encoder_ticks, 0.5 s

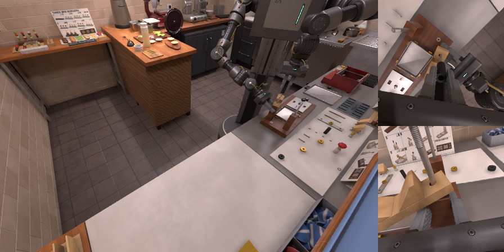R joints 40 16 -78 80 -7 -8 44, 548 99 978, 42 83 -37, 89 -45 0, 32. L joints 102 10 -113 89 -70 12 -13, 546 98 1132, 0 0 -100, -3 -100 0, 17. Torso joints 936. Base. Camera 1437 -86 1580, -65 -27 -71, -39 92 0
2505,2228,1166,2961,1967,1956,2548,32,3209,2164,766,3062,1256,2187,1898,17,936,0,0,2048

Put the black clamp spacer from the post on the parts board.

2505,2229,1166,2964,1967,1955,2548,22,3215,2165,769,3064,1251,2193,1899,0,936,0,0,2048
